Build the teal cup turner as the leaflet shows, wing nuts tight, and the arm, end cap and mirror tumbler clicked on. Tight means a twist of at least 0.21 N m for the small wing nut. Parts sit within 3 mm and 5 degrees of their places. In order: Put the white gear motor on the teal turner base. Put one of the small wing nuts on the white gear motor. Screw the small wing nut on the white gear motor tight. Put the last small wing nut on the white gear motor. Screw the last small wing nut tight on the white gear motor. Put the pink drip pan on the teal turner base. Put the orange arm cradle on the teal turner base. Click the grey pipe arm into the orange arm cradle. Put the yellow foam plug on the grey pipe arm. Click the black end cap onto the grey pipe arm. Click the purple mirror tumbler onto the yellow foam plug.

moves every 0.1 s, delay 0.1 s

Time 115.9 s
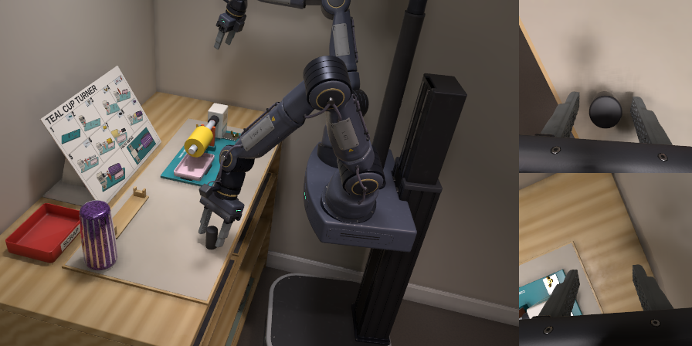C533 R475655683471594518552500585060e570602659 L485719488477594475427500568058e544602485

L500500500500500500460
L501499499500500500460
hold
L501499499500499500460
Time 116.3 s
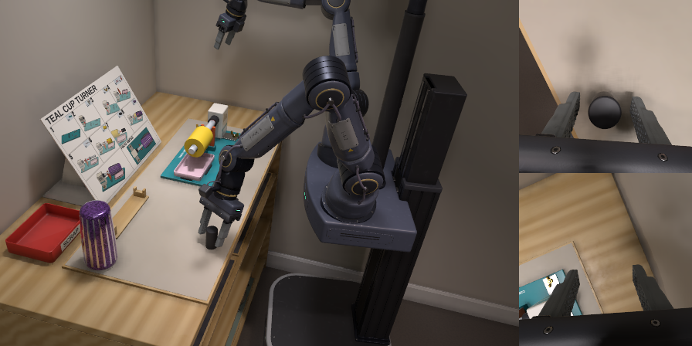C533 R475655683471594518552500585060e570602659 L485719487477594475427500569042e544602485

L501499500500500500460
L501500500500500500469
L501500500
hold
hold
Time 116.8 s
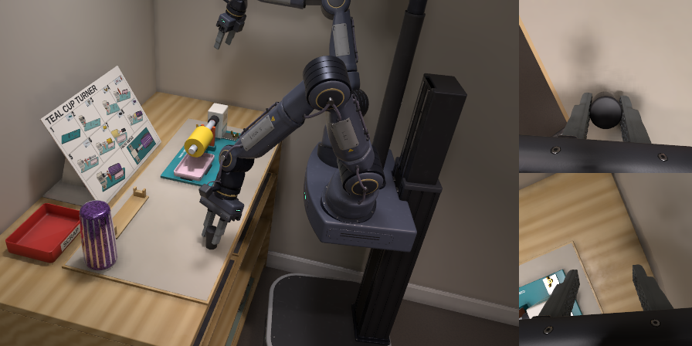C533 R475655683471594518552500585060e570602659 L485719488477594475427500568030e544602485

L500485501501500500500
L498473506503500500500
L493473520512500499500
L488484535521500497500
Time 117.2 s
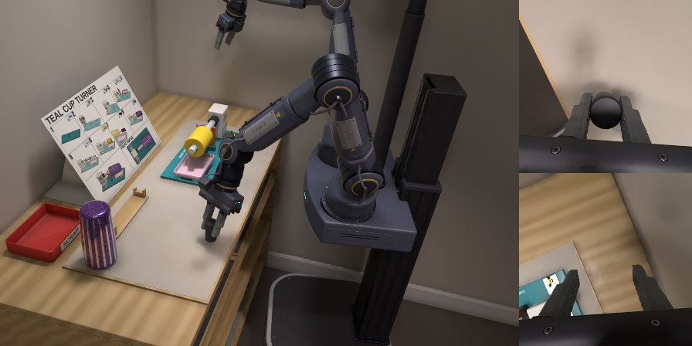C533 R475655683471594518552500585060e570602659 L484712489477595478427498568030e548600484

L483491544526499496500
L483493547527500495500
L483493548528500495500
L483493547528500496500
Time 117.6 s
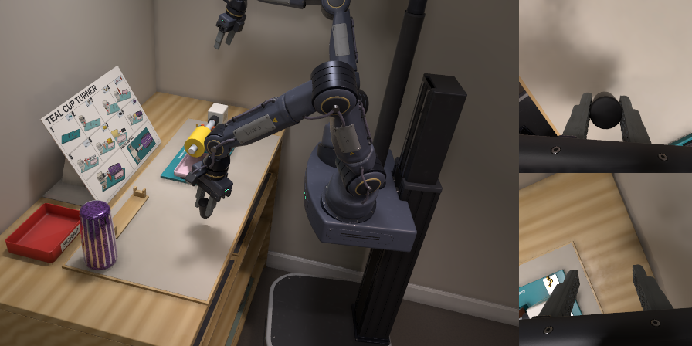C533 R475655683471594518552500585060e570602659 L477708510485597517425477563030e545604478

L483494547528500496500e479526478
L485494545528500495500
L485494543528500494500
L485493543528501494500
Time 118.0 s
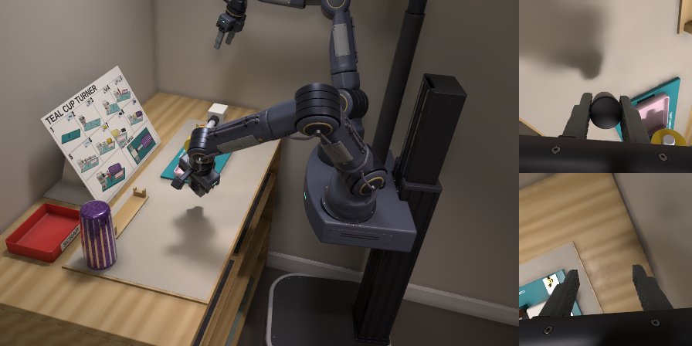C533 R475655683471594518552500585060e570602659 L470705529492584554423461550030e536615470

L485493541527501494500
L485492540527501494500
L484490539527501494500
L485490537526501494500
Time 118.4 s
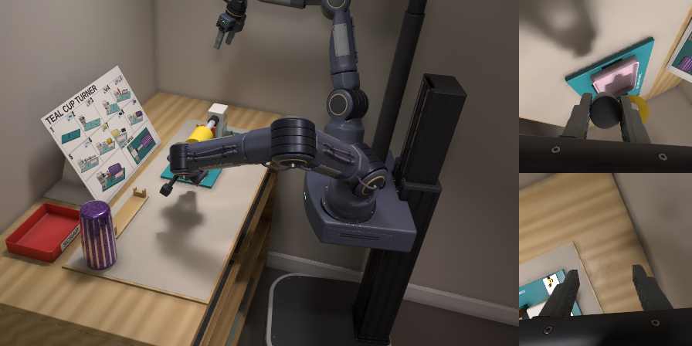C533 R475655683471594518552500585060e570602659 L463702546500558581419452535030e525632465

L486491537525501494500
L488495534523501494500e477550499
L494504524515501496500e483540501
L499513513507500498500
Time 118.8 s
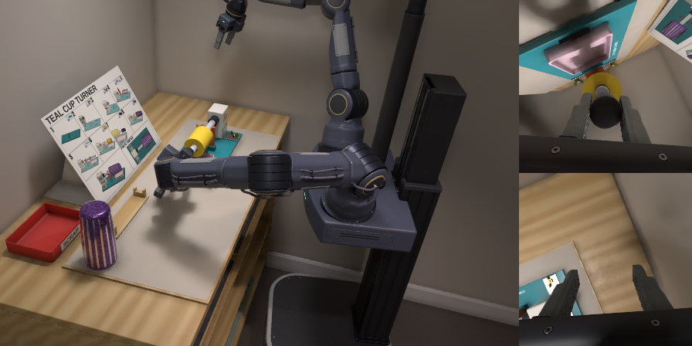C533 R475655683471594518552500585060e570602659 L458700559506531595416451521030e516651464

L501510505
hold
hold
hold
L503500502499500501500
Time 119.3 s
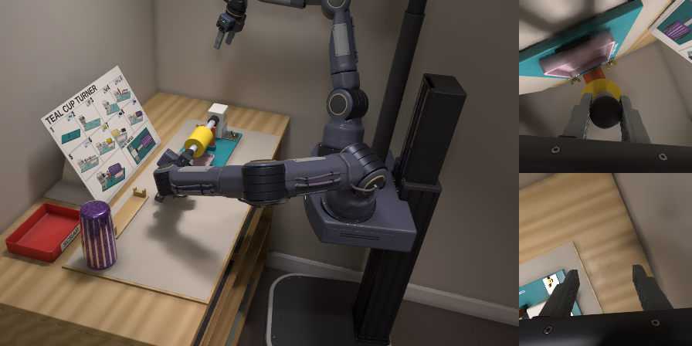C533 R475655683471594518552500585060e570602659 L458703560505529595415451520030e515654465

L505500503
L506499504499499501500
L505499504
L504499505
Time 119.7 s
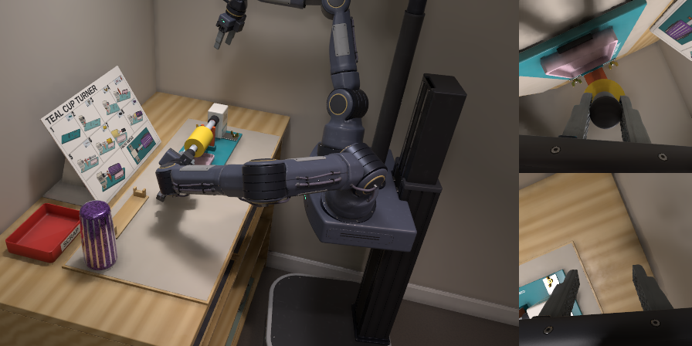C533 R475655683471594518552500585060e570602659 L460703562504531595416450520030e515653464

L503500505
L503500506
L503499506
L504499507
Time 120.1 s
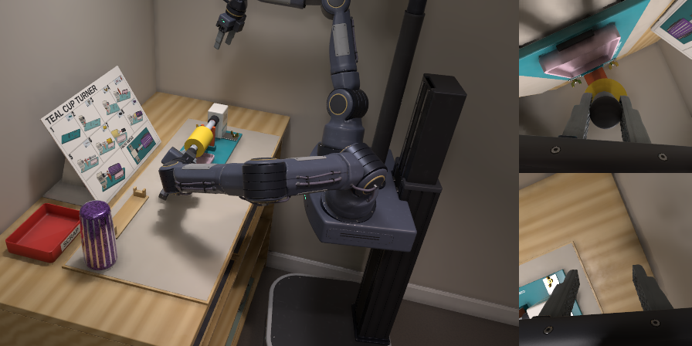C533 R475655682471594518552500585060e570602659 L460703563504531595416450519030e515653465

L504500508
L505500510
L505500508
L504500507
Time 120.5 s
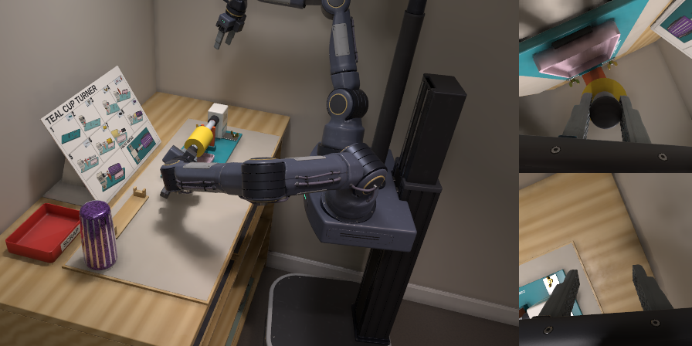C533 R475655682471594518552500585060e570602659 L461703566503530595416450519030e515653465

L505500507
L505500507
L505501507
L505501507
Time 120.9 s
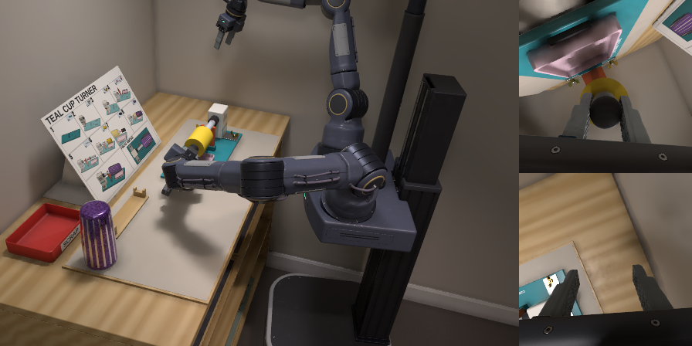C533 R475655683471594518552500585060e570602659 L461703568503530595416450519030e514652466

hold
L505500507
L505501506499501500500
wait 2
L504501502
L504501498
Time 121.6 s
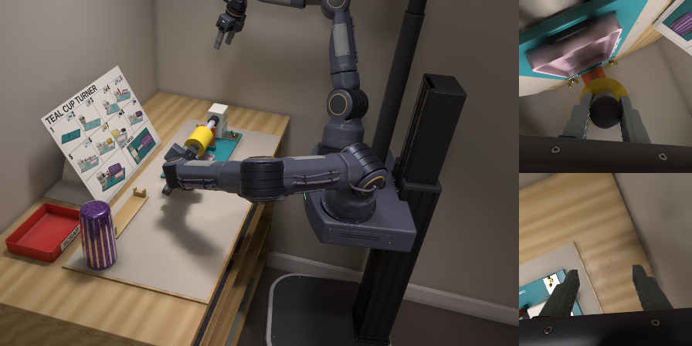C533 R475655682471594518552500585060e570602659 L461703569503530595416450518030e514653466

L503501498
L503501498
hold
hold
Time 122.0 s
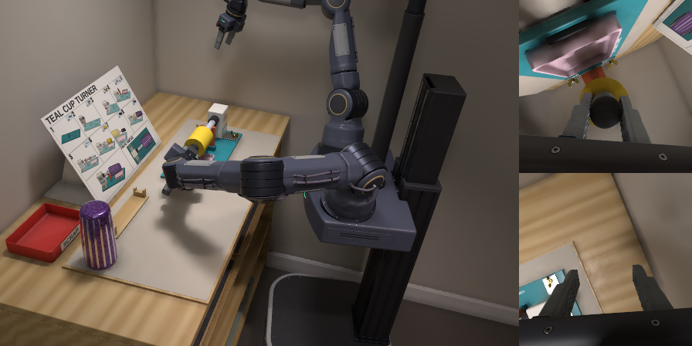C533 R475655683471594518552500585060e570602659 L461703569503530595416450519030e514653466

L501499499500500500500
hold
L501499499
hold
L501499499
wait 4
L501499499500500500519
hold
hold
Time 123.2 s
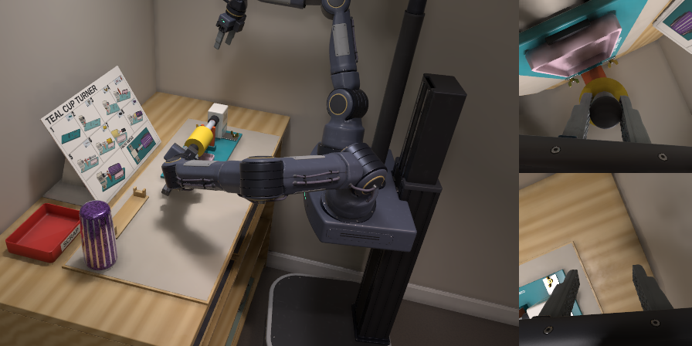C533 R475655683471594518552500585060e570602659 L461703569504530595416450519030e514653467

hold
hold
hold
L504492498498500501540
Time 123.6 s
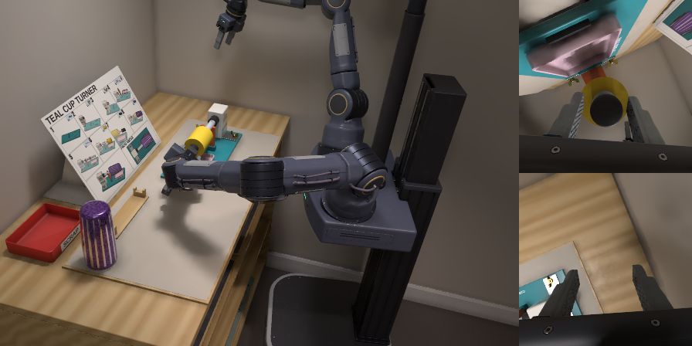C533 R475655683471594518552500585060e570602659 L461703569504530595416450519049e514653467

L509477493497501501540
L505471480492500504540
L492478462483500508527
L481487450477500512500
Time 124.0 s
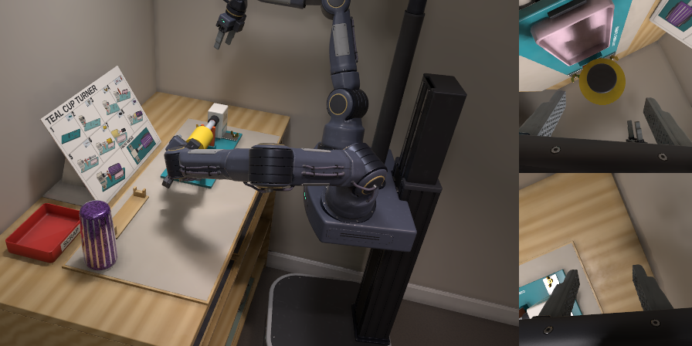C533 R475655683471594518552500585060e570602659 L462695563502538592418448523089e518644465

L476491445475500513500
L475493443474500513500
L476493444474501513500
L476491442473501513500e508480512
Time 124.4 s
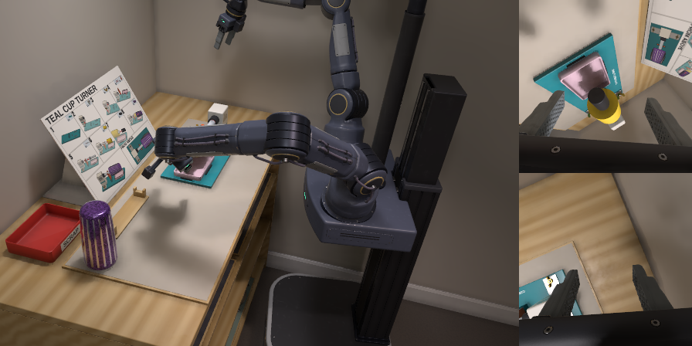C533 R475655683471594518552500585060e570602659 L451691538491571570429446545104e526624471

L476490441473501512500
L476490442474502511500
L474489441473502510500
L475489442474503509500
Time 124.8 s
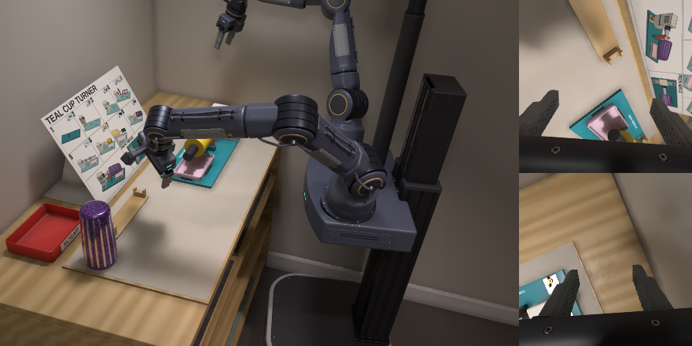C533 R475655682471594518552500585060e570602659 L440687514479589540439456566104e528619475

L475487442474503508500
L476487441473504508500
L476487441473504507500
L477487441473504507500
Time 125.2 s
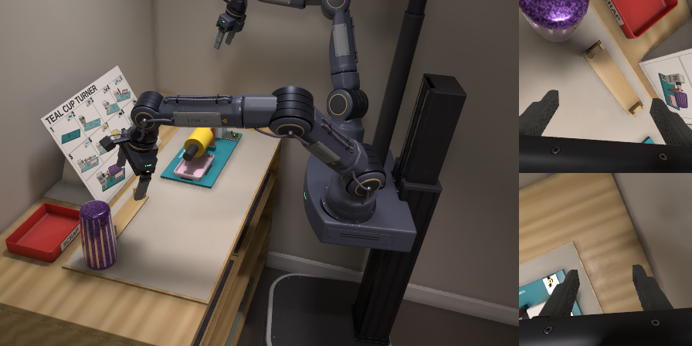C533 R475655683471594518552500585060e570602659 L429681489469595507447477582104e526618480

L478487443474504506500
L481492452478503505500
L486505468486502504500e490510500
L492512484493501502500e493509497
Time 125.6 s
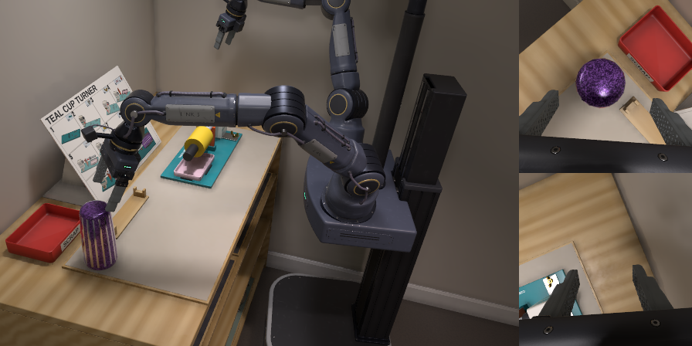C533 R475655683471594518552500585060e570602659 L421679470462591481451498587104e522620483

L497509494497501501500
hold
hold
hold
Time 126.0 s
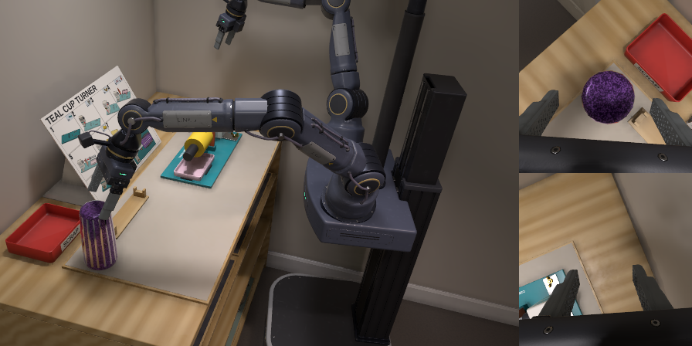C533 R475655683471594518552500585060e570602659 L420681469461590479452500588104e521621482

hold
L497513500500499500500
L494527499501499500500
L492535498
L493534496
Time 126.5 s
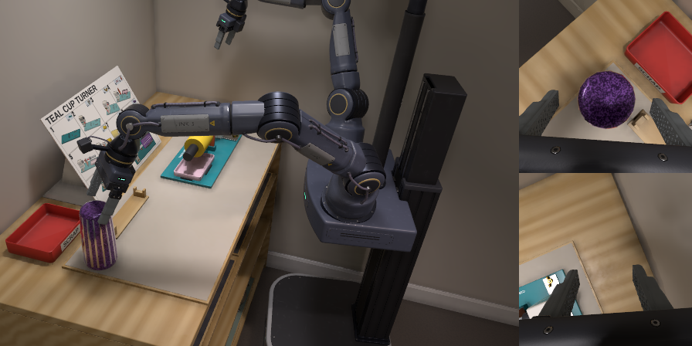C533 R475655683471594518552500585060e570602659 L418688468462590479451499587104e518626482

L495530498
L497523499
L499511500
hold
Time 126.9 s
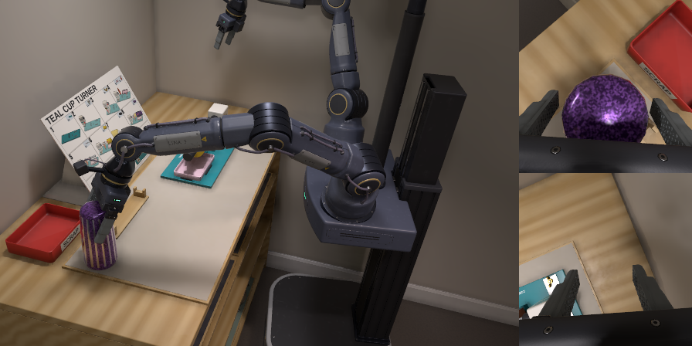C533 R475655682471594518552500585060e570602659 L416700468462590479451499587104e515630482

hold
L501498500500500500460
L501499500500500500460
L501499500500500500460
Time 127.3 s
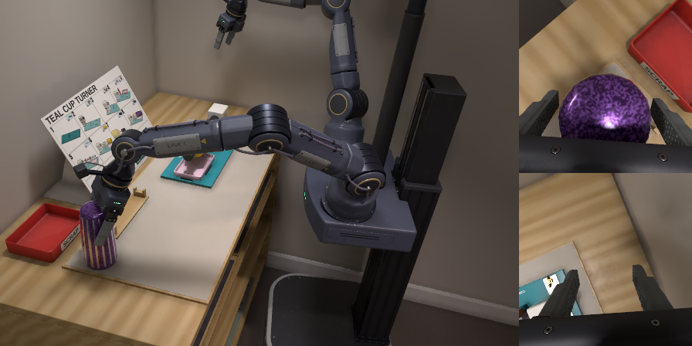C533 R475655683471594518552500585060e570602659 L416700468462590479451499587104e515630482

L501499500
L501499500500500500460
L501499500500500500460
L501499500500500500490
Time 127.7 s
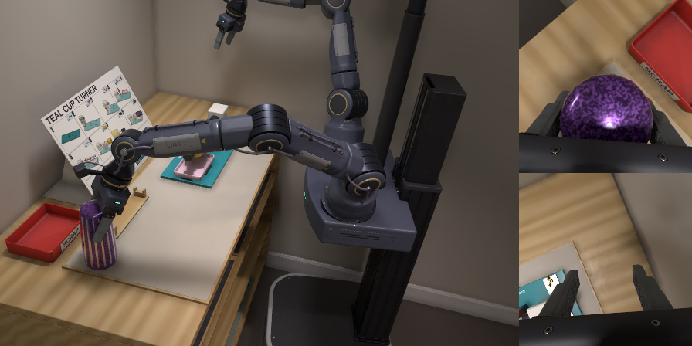C533 R475655682471594518552500585060e570602659 L416700468462590479451500587076e515630482

L501499500500500500490
L501499500500500500490
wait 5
L501483501
L503468502501500500500
L506460509506500500500
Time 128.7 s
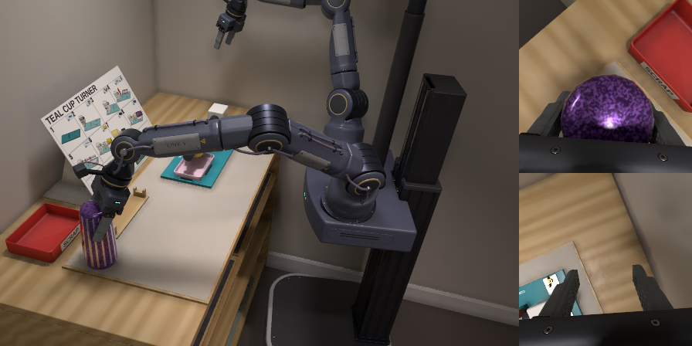C533 R475655682471594518552500585060e570602659 L416696468462590479451500587076e516628482

L511467519513499499500
L516480529521499498500
L520494537527499497500
L522499541530498496500
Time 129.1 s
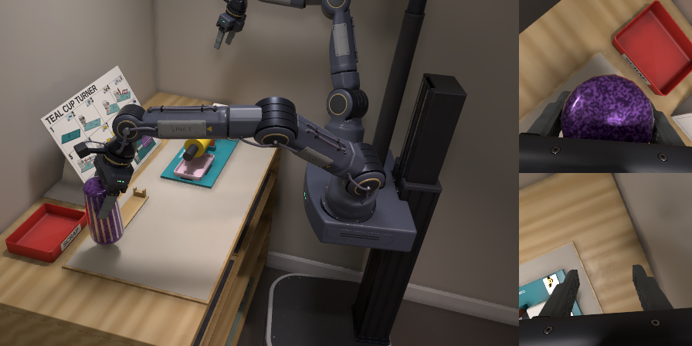C533 R475655683471594518552500585060e570602659 L420686477464593499450482585076e521625478

L522498542530498495500e511505478
L523497543530499495500e511507478
L524498545530500495500
L525496548530500494500
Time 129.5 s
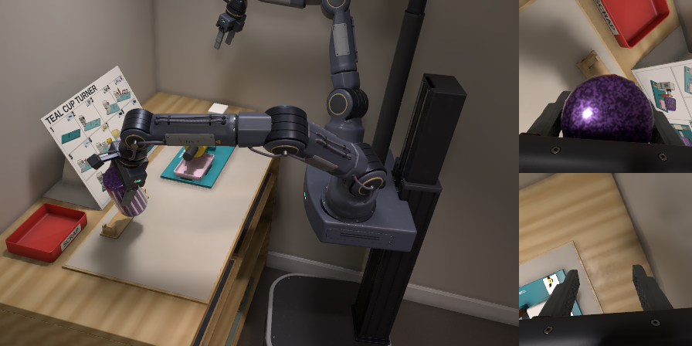C533 R475655682471594518552500585060e570602659 L430685494471588538446452569076e526626470

L526495547529501492500
L528495549530501491500
L528497549529502491500
L528501548529502491500
